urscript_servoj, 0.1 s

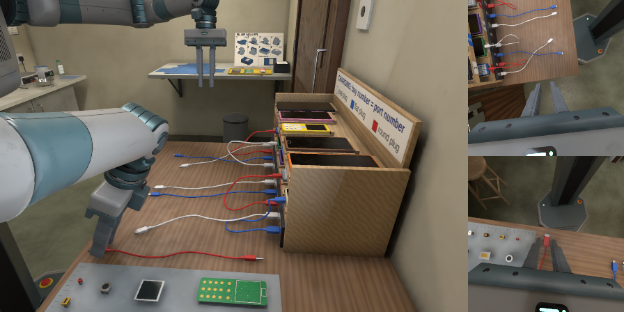R joints 70 58 -98 123 -88 79 79, 350 -268 22, -41 11 -91, 26 97 0, 26. L joints 84 46 -79 100 96 -90 -52, 605 228 209, -5 -20 -98, -96 26 0, 24. Torso joints 754. Camera 524 -717 416, 16 88 -45, 98 -18 0
servoj([1.2204, 1.0101, -1.7177, 2.1477, -1.5420, 1.3804, 1.3712]) # right
rq_move(203) # right
servoj([1.4639, 0.8095, -1.3709, 1.7475, 1.6815, -1.5713, -0.8989]) # left
rq_move(207) # left
set_torso([0.754])

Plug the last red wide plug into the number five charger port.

servoj([1.2154, 1.0084, -1.7191, 2.1432, -1.5471, 1.3769, 1.3684]) # right
